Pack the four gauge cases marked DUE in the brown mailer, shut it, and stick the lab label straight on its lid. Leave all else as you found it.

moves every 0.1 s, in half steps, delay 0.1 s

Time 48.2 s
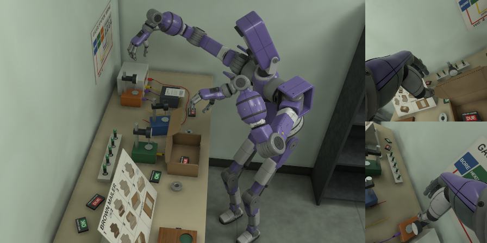C538 R455765720499600500422500437048t515516624i521578626m504578626r487578622e532753762 L531760603463593497592537508040t515481625i521426625m504426625r488425621e606774560

B509506505
B518511509
B526516514
B534521518
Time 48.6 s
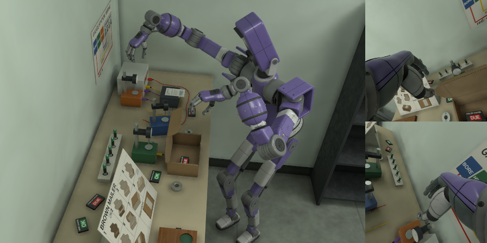C538 R453764712499600500423499436048t515516624i521578626m504578626r487578622e529753757 L530760597463593496592537510040t515481625i521426625m504426625r488425621e606774556

B539525521
B545529524
B550533527
B553535528
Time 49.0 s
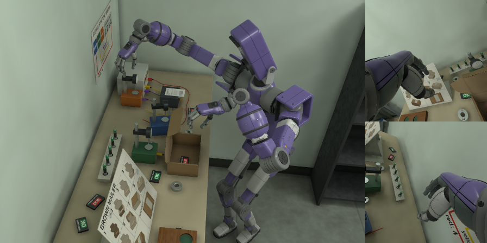C538 R442765681499600500428499431048t515516624i521578626m504578626r487578622e516753732 L527760571463593494591537516040t515481625i521426625m504426625r488425621e606774537

B555536530
B558538532
B559539532
B558538531
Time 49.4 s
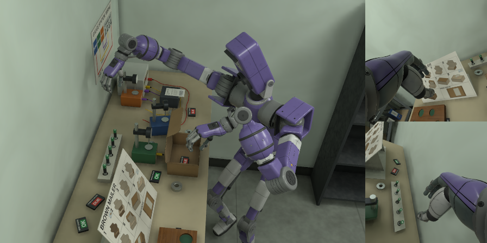C538 R432765643499600500434499425048t515516624i521578626m504578626r487578622e501753696 L526760540464593491590537523040t515481625i521426625m504426625r488425621e607774510

B557538531
B553535529
B551533528
B546529525
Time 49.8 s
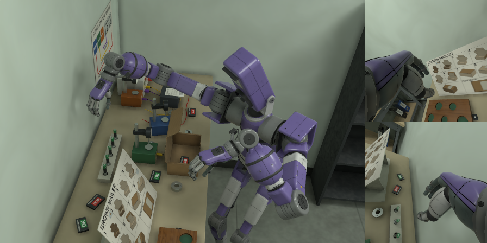C538 R424765593500600500442500419048t515516624i521578626m504578626r487578622e488752657 L528761500465593488587537532040t515481625i521426625m504426625r488425621e611774481

B541527522
B534522518
B527518515
B520512511
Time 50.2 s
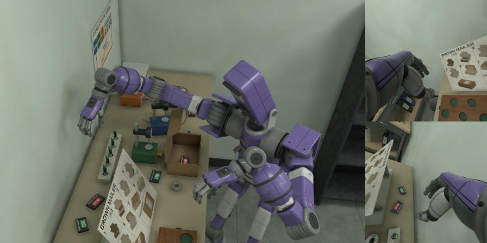C538 R422765562500600500447500415048t515516624i521578626m504578626r487578622e482752629 L531761475466593486585537537040t515481625i521426625m504426625r488425621e616774461

B512507506
hold
hold
hold
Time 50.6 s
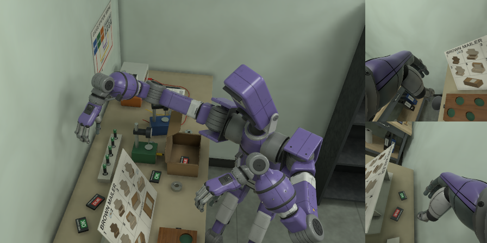C538 R422765554500600500448500415048t515516624i521578626m504578626r487578622e480752619 L532761469466593485584537539040t515481625i521426625m504426625r488425621e618774455

hold
hold
hold
hold
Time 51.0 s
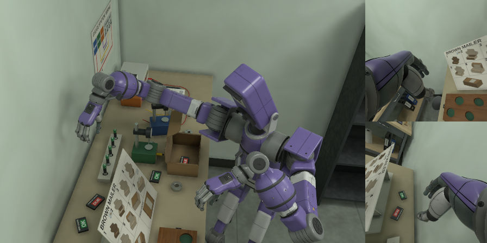C538 R422765555499600500448500415048t515516624i521578626m504578626r487578622e480753620 L532761470466593485584537539040t515481625i521426625m504426625r488425621e618774455

hold
hold
hold
R491538492498492499500t500496500i500503500m500504500r500504500
R483578486495486497500t500491500i500509500m500509500r500509500
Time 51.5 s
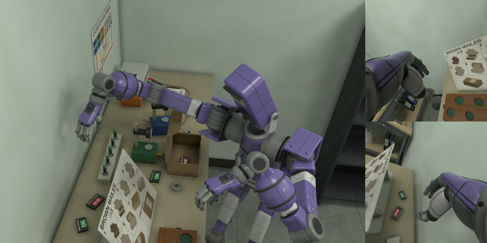C538 R422765555499600500448500415048t515516624i521578626m504578626r487578622e480753620 L532760470466593485584537539040t515481625i521426625m504426625r488425621e618774455

R477598485495484497500t500486500i500514500m500514500r500514500
R476598482495482497500t500483500i500517500m500516500r500516500
R479594481495482497500t500483499i500517499m500517500r501514500
R480594482493484496500t501486498i500512498m500514499r501511500
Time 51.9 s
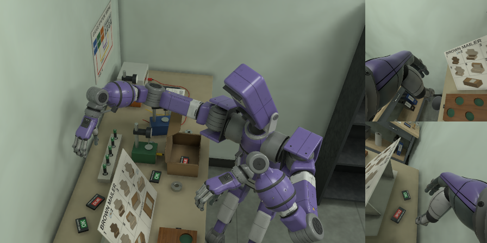C538 R418780552501600497457498410070t515504625i521590626m504590626r487590622e479757619 L532760470466593485584537539040t515481625i521426625m504426625r488425621e618774455

R483590486495488497500i500506498r500508500
R485588487497490498500r500506500
R491588488497492496500t500499500m500501500e493516480
R497582489
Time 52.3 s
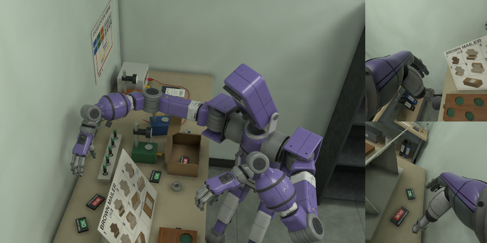C538 R414803548505600494468496405096t515488623i522605624m504606625r488606622e477762615 L532760470466593485584537539040t515481625i521426625m504426625r488425621e618774455

R500576488501500498500
R502576492502502497500
R502576492502504497500
R503572490502504497500
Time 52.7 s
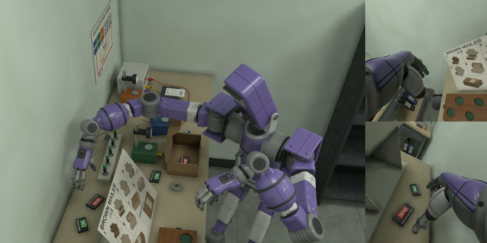C538 R414818546507600494469497405096t515488623i522605624m504607625r488607622e476766612 L533760470466593485584537539040t515481625i521426625m504426625r488425621e618774455

R504542493
hold
R500500500
hold
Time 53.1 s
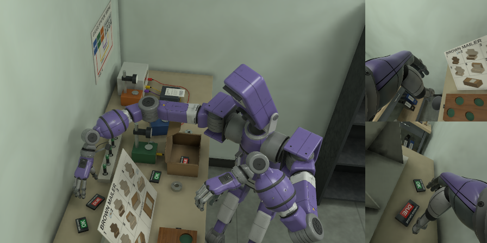C538 R415830544509599495467498406096t515488623i522605624m504606625r488607622e476769610 L532760470466593485584537539040t515481625i521426625m504426625r488425621e618774455

hold
R509524496500506500500
R518548492503512499500
R521556491503516499500
R520554493501516498500
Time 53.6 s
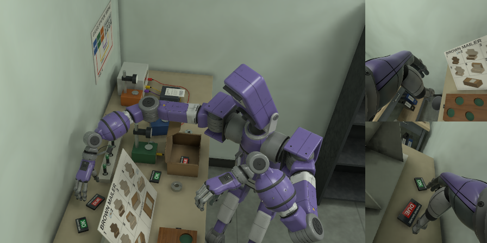C538 R416834543509599495463499407096t515488623i522605624m504606625r488607622e476770611 L532760470466593485584537539040t515481625i521426625m504426625r488425621e618774455

R518548496500514500500e502502508
R517544498500512500500
R513534498500508500500
R510534499500506500500
